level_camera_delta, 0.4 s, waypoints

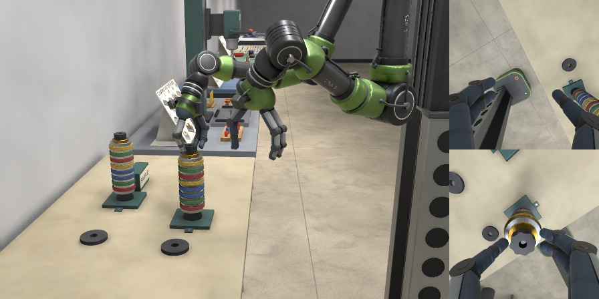R -102 392 1329, 1 100 1, 60 -1 80, 49, tips 0 -34 145, 12 33 146, -12 33 146. L 63 300 1000, 0 100 1, -79 0 62, 90, tips 0 54 145, 12 -53 146, -12 -53 147. Base. Camera 631, 0 29 96, 100 1 0

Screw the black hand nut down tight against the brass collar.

R498499500498380501501t500499500i500500500m500500500 L500500500500500500499t500500500i500500500m500500500
